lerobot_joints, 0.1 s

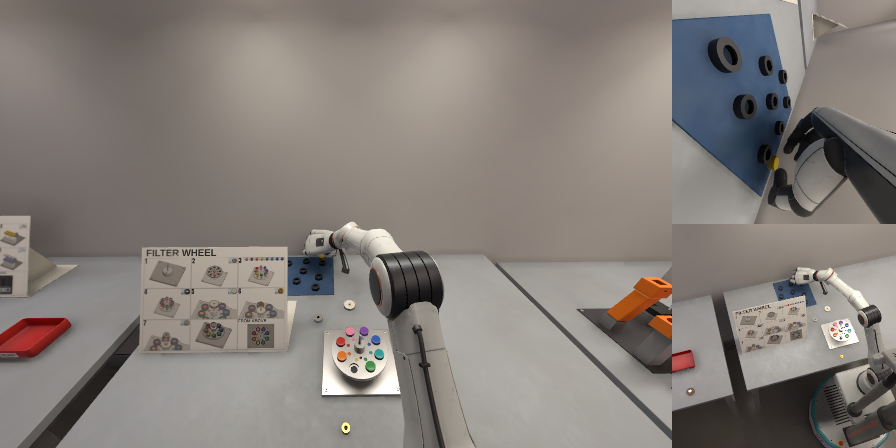R joints -8 39 76 55 35 -149, 876 201 30, 70 -8 -71, 10 99 0, 17, tips 25 40 155, 25 93 157, 9 62 105, -14 57 93, -30 55 85. Torso joints 384. Base. Camera 34 155 629, 88 -2 -47, -3 -100 0
{"j1.pos": -7.6, "j2.pos": 39.3, "j3.pos": 76.0, "j4.pos": 54.9, "j5.pos": 35.0, "j6.pos": -148.9, "grip.pos": 12, "thumb_x.pos": 24.7, "thumb_y.pos": 39.5, "thumb_z.pos": 154.7, "index_x.pos": 24.7, "index_y.pos": 93.1, "index_z.pos": 156.5, "middle_x.pos": 9.0, "middle_y.pos": 61.9, "middle_z.pos": 105.4, "ring_x.pos": -13.6, "ring_y.pos": 57.0, "ring_z.pos": 93.4, "little_x.pos": -29.9, "little_y.pos": 55.2, "little_z.pos": 84.7, "t1.pos": 383.9, "forward.pos": 0.0, "left.pos": 0.0, "turn_left.pos": 0.0}

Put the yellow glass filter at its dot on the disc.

{"j1.pos": -7.5, "j2.pos": 40.4, "j3.pos": 74.3, "j4.pos": 54.0, "j5.pos": 35.4, "j6.pos": -148.2, "grip.pos": 12, "thumb_x.pos": 24.7, "thumb_y.pos": 39.6, "thumb_z.pos": 154.7, "index_x.pos": 24.7, "index_y.pos": 92.9, "index_z.pos": 156.5, "middle_x.pos": 9.1, "middle_y.pos": 62.1, "middle_z.pos": 105.0, "ring_x.pos": -13.6, "ring_y.pos": 57.1, "ring_z.pos": 93.3, "little_x.pos": -29.7, "little_y.pos": 55.3, "little_z.pos": 84.4, "t1.pos": 383.9, "forward.pos": 0.1, "left.pos": -0.2, "turn_left.pos": 0.0}
